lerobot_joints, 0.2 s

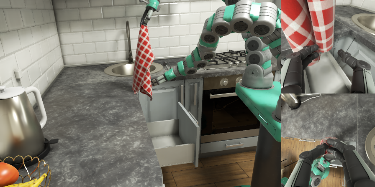R joints 42 6 -16 11 56 30 59, 705 -210 1240, 44 27 -86, 34 -93 -12, 0, tips 0 -6 145, 12 5 147, -12 3 147. L joints -57 11 26 30 25 -20 41, 655 -213 903, 85 -27 -46, -30 -95 0, 50, tips 0 34 145, 12 -33 147, -12 -33 147. Camera 598 1085 1324, 11 -93 -36, -99 -9 -6
{"right_j1.pos": 42.3, "right_j2.pos": 6.2, "right_j3.pos": -16.5, "right_j4.pos": 10.7, "right_j5.pos": 56.2, "right_j6.pos": 29.9, "right_j7.pos": 59.5, "right_grip.pos": 0, "right_thumb_x.pos": 0.0, "right_thumb_y.pos": -6.2, "right_thumb_z.pos": 145.3, "right_index_x.pos": 11.5, "right_index_y.pos": 4.5, "right_index_z.pos": 146.9, "right_middle_x.pos": -11.5, "right_middle_y.pos": 3.2, "right_middle_z.pos": 146.7, "left_j1.pos": -56.9, "left_j2.pos": 11.1, "left_j3.pos": 25.5, "left_j4.pos": 29.6, "left_j5.pos": 24.7, "left_j6.pos": -19.5, "left_j7.pos": 40.8, "left_grip.pos": 40, "left_thumb_x.pos": 0.0, "left_thumb_y.pos": 34.2, "left_thumb_z.pos": 145.2, "left_index_x.pos": 11.5, "left_index_y.pos": -32.8, "left_index_z.pos": 146.8, "left_middle_x.pos": -11.5, "left_middle_y.pos": -32.8, "left_middle_z.pos": 146.6}

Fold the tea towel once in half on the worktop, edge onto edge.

{"right_j1.pos": 42.3, "right_j2.pos": 6.2, "right_j3.pos": -16.5, "right_j4.pos": 10.7, "right_j5.pos": 56.3, "right_j6.pos": 29.9, "right_j7.pos": 59.5, "right_grip.pos": 0, "right_thumb_x.pos": 0.0, "right_thumb_y.pos": 9.8, "right_thumb_z.pos": 136.9, "right_index_x.pos": 11.5, "right_index_y.pos": -8.3, "right_index_z.pos": 140.7, "right_middle_x.pos": -11.5, "right_middle_y.pos": -9.1, "right_middle_z.pos": 140.6, "left_j1.pos": -54.9, "left_j2.pos": 11.3, "left_j3.pos": 25.2, "left_j4.pos": 29.4, "left_j5.pos": 22.2, "left_j6.pos": -18.4, "left_j7.pos": 40.9, "left_grip.pos": 40, "left_thumb_x.pos": 0.0, "left_thumb_y.pos": 34.4, "left_thumb_z.pos": 145.2, "left_index_x.pos": 11.5, "left_index_y.pos": -32.0, "left_index_z.pos": 146.7, "left_middle_x.pos": -11.5, "left_middle_y.pos": -32.0, "left_middle_z.pos": 146.5}
